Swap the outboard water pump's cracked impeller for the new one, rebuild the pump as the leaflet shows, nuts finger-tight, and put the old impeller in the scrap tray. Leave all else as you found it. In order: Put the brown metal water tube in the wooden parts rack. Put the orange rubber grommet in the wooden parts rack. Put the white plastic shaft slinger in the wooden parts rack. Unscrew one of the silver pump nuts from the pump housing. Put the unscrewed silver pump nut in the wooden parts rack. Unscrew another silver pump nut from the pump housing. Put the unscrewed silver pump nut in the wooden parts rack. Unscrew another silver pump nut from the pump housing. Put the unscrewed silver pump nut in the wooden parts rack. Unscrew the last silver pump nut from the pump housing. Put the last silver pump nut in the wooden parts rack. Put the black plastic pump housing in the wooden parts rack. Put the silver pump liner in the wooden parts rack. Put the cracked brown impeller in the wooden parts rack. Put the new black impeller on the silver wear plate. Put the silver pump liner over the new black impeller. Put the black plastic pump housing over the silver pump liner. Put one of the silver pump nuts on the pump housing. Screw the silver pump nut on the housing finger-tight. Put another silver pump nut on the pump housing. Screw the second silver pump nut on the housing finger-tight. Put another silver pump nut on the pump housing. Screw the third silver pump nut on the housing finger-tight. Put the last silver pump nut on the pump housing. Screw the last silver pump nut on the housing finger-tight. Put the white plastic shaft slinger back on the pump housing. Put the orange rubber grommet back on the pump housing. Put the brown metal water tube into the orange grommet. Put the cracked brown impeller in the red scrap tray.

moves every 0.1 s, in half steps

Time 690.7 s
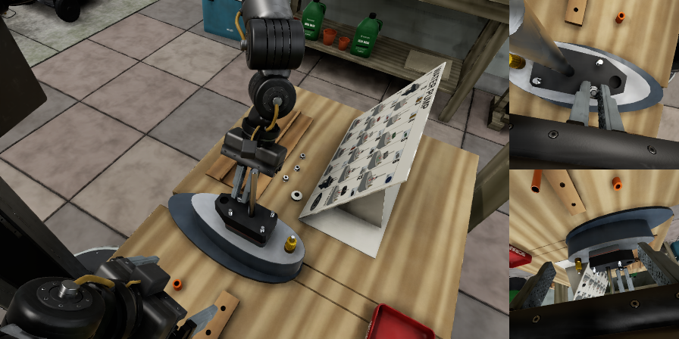C551 R477621292535581547420500559110e429587210 L497633340478590461413500549012e494541420

hold
hold
L500502500500500500515
L500502500500500500510
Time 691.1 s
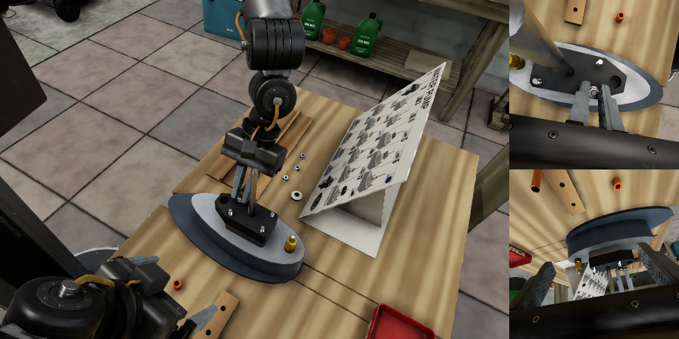C551 R477621292535581547420500559110e429587210 L497633340478590461413500549020e494541419

hold
hold
hold
hold
L500500500500498500500
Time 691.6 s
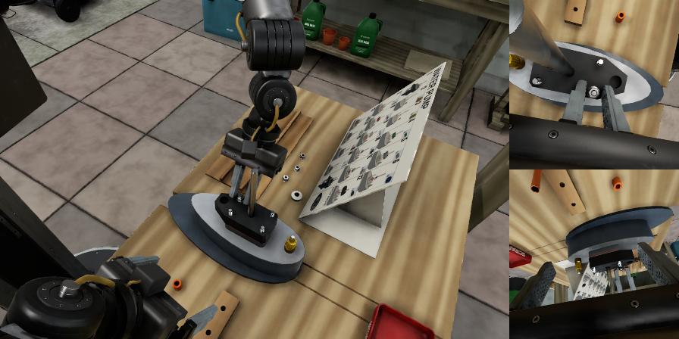C551 R477621292535581547420500559110e429587210 L497633340478590462413500549022e494541419

L502500500500484500500
L502500500500468500500
L502500500500458500500
L500500500500456500500
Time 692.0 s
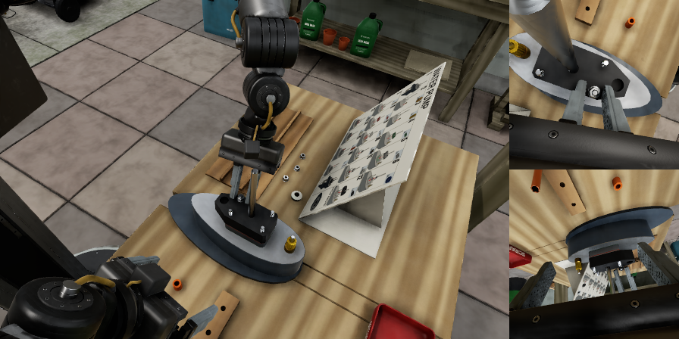C551 R477621292535581547420500559110e429587210 L498633340485590458405500532022e493542423

L500498498500458500500
L500496498500458500500
L500498500500458500500
L500500500500458500500
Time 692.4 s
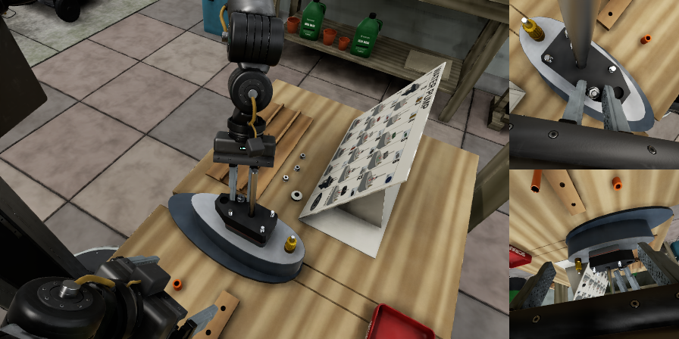C551 R477621292535581547420500559110e429587210 L498633340498590456400499503022e491544427

L500500500500458498500e500498500
L500498500500458498500
L500498500500458500500
L500502500500458500500
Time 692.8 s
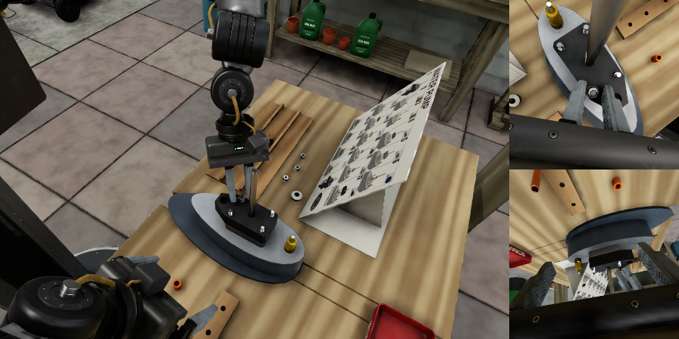C551 R477621292535581547420500559110e429587210 L498633340512590458404500473022e491544426

L502500500500458500500
L502500500500458500500
L502500500500458500500
L502500500500458500500e516488460
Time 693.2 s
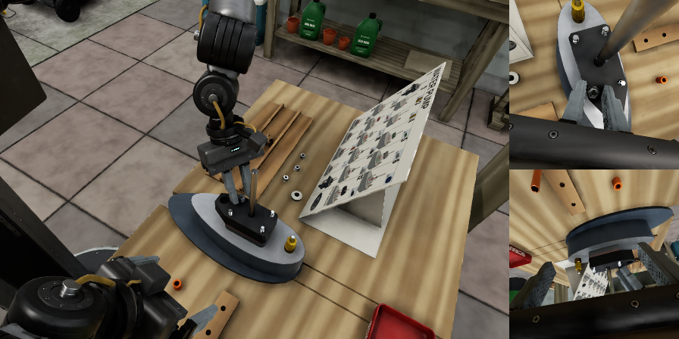C551 R477621292535581547420500559110e429587210 L498633341524590463416500446022e493544422

L502500500500458500500
L502500502502458500500
L500500502502458500500
L500500502500458500500
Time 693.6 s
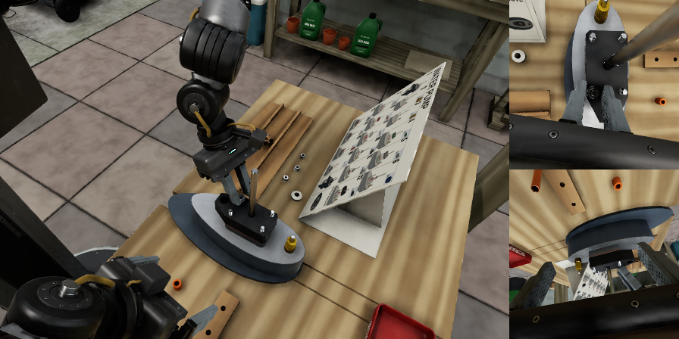C551 R477621292535581547420500559110e429587210 L499633341533590472435500424022e496541412

L502500500500458500500
L502498500500458500500
L502498500502456500500
L500500502502456500500
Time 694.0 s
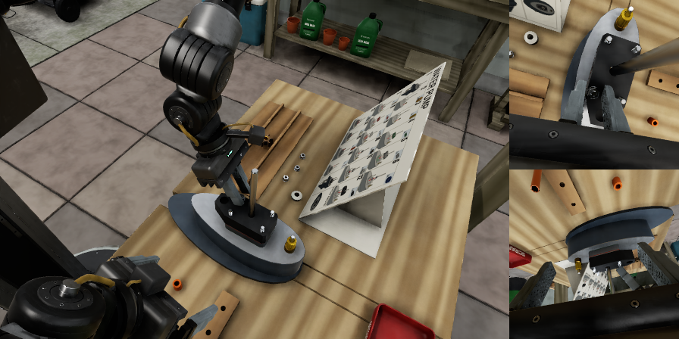C551 R477621292535581547420500559110e429587210 L499633341540590482460499408022e499538398

L500500500502456498500e505478416
L500500500500458498500
L500500502500458500500
L499502504500460500500
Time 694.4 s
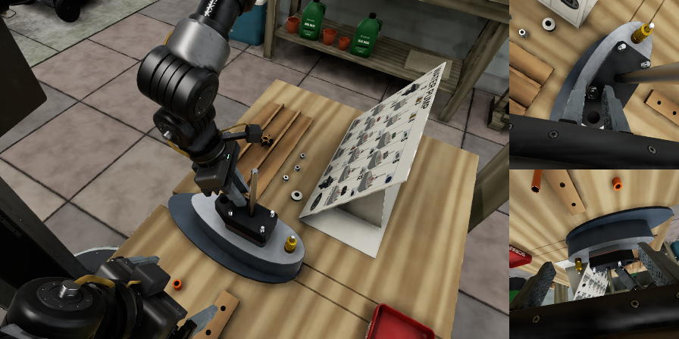C551 R477621292535581547420500559110e429587210 L499633341544590495489500401022e499535383

L500502502500474500500
hold
hold
hold
